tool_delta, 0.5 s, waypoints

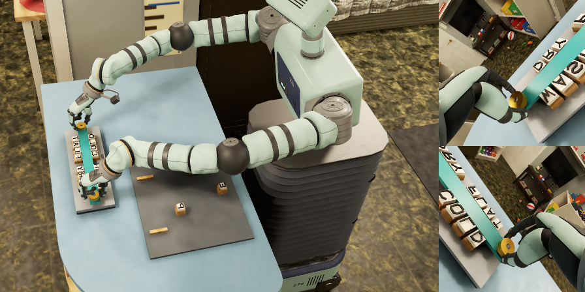R -345 1253 1263, -1 100 -1, -88 -1 -48, 12, tips 4 22 104, 19 55 105, 6 37 58. L -263 1254 985, 0 100 0, 98 0 22, 21, tips 13 -16 105, 13 -63 106, 6 -36 62. Base. Camera 1308, 5 72 69, 100 -8 0

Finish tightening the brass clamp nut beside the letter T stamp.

R499500500500500501509t508493500i493507500m500500500 L500500500500500500501t500500500i501500500m500500500 B500500500
